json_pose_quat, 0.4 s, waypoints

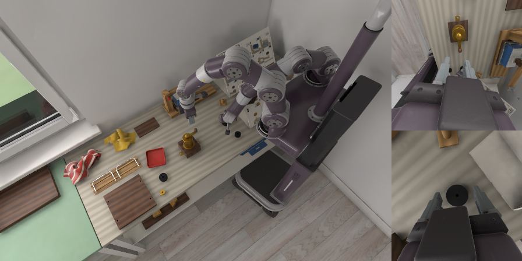R 363 124 38, 35 -31 -88, -66 -75 0, 78. L 391 381 317, 0 0 -100, 88 -47 0, 34. Base. Camera -148 788 1345, 39 -32 -86, -72 -69 -7
{"right": {"position": [0.363, 0.124, 0.038], "rotation": [0.087, 0.908, -0.342, 0.226], "gripper": 0.078}, "left": {"position": [0.391, 0.381, 0.317], "rotation": [0.002, -0.858, -0.513, 0.001], "gripper": 0.034}, "base": [0.000, 0.000, 0.000]}

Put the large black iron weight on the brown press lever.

{"right": {"position": [0.363, 0.125, 0.022], "rotation": [0.086, 0.908, -0.343, 0.227]}}
